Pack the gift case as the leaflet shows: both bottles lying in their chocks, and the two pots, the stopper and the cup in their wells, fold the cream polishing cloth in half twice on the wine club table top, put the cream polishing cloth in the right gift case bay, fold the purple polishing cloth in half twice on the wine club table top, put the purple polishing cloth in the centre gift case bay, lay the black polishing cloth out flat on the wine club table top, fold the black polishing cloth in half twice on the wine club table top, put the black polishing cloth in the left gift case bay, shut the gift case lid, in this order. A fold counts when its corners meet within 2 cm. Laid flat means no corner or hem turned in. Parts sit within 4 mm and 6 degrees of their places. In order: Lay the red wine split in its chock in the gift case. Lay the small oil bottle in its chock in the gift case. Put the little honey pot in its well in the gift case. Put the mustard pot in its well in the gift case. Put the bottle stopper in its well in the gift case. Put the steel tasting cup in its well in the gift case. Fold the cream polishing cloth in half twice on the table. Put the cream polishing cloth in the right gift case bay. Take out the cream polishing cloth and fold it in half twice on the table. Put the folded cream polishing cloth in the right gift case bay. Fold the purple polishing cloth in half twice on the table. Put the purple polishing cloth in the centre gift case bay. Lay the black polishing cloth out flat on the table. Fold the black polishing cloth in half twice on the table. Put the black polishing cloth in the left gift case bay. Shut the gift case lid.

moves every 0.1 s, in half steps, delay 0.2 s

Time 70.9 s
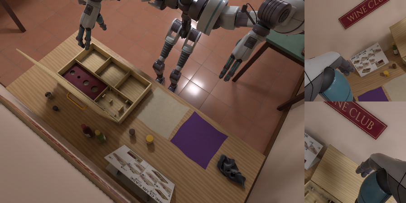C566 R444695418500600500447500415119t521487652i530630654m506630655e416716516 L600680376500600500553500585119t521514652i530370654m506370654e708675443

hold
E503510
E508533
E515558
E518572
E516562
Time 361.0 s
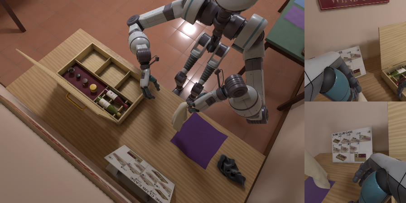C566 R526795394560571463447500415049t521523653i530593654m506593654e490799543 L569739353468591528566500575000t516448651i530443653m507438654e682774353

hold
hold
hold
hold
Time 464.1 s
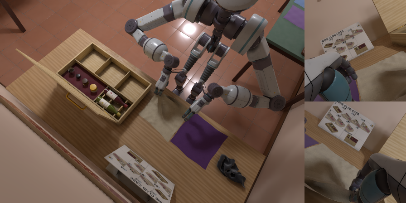C566 R538825408494598483443482419000t521545654i530563655m505559654e487797531 L586822368470594485558531575061t521482653i530401654m506402654e732798388

R488484487502504499500 L484478475501498502500
R488484484 L484478475
R487486482500504500500 L485478476
R487490482 L484478475
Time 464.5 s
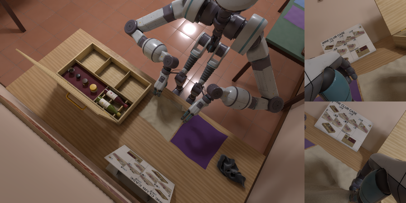C566 R535822405494598483441483421000t521545654i530563655m505559654e486796528 L582817363470594485557531576061t521482653i530401654m506402654e728798385

R485490483500502500500 L484482475
R485490483502500499500e492488486 L482484471
R484490482 L480488473
R484492482502500499500 L479490471e477496482
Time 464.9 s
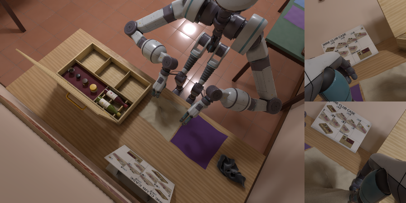C566 R533820402494598484440483422000t521545654i530563655m505559654e486796525 L579813358470594485557531576061t521482653i530401654m506402654e724798382

R484494482500500497500 L479492471
R484494482500500497500 L479488471
R484496482502500499500 L480488473
R487498482502500499500 L482492471
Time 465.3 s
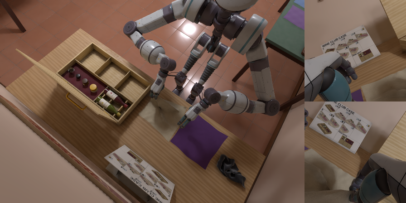C566 R529818398496599485440485421000t521545654i530563655m505559654e485794522 L575811352470594485557530576061t521482653i530401654m506402654e719798378

R487500482503500498500 L480498470
R484502482 L480502470
R481504481503500498500 L480506473
R484508482 L480510473
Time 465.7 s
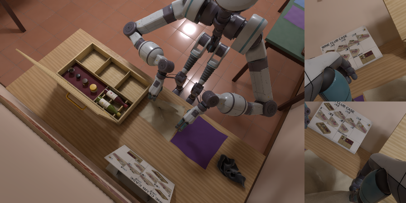C566 R526818394497599487440487421000t521545654i530563655m505559654e484794519 L570810346470594485557531576061t521482653i530401654m506402654e714798376

R484508482503500498500e497492490 L479512471
R486510481 L479512471
R483508480503500498500 L480510473
R485510483 L481514474
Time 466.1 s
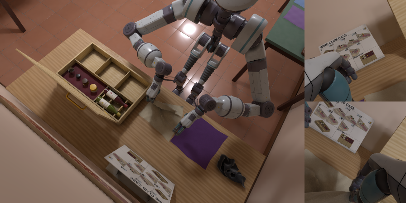C566 R523819391498599489440490421000t521545654i530563655m505559654e484793517 L566812340470594485557530576061t521482653i530401654m506402654e710799375

R487508485503500498500 L481512474
R487510485502500496500 L481512474e482500493
R485512483502500496500 L479516475
R487514485503500498500 L479520475
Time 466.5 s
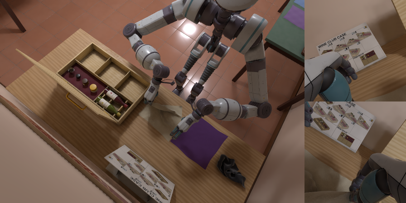C566 R520821387500600491440493421000t521545654i530563655m505559654e484792515 L562814335470594485557530576061t521482653i530401654m506402654e706801374

R488516484503500498500 L481522474
R488516484503500498500 L483522473
R487516485503500498500 L484524475
R488516487503498498500 L483524477
